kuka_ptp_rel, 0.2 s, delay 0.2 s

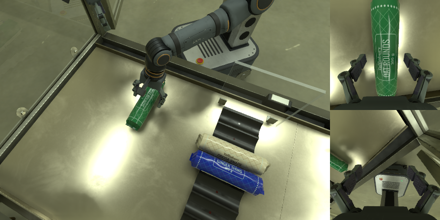R joints 60 -22 12 -3 -79 20, 580 42 166, -11 11 -99, -1 -99 -11, 106. L joints 8 18 72 14 -65 -138, 517 368 43, 27 8 -96, 70 -70 14, 92. Torso joints 514. Camera 566 730 698, -13 -41 -90, -94 34 -1

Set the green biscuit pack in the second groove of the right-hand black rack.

L: PTP_REL {A1 0.09, A2 0.02, A3 -0.17, A4 0.14, A5 -0.03, A6 -0.10}
L: GRIP(52.0)
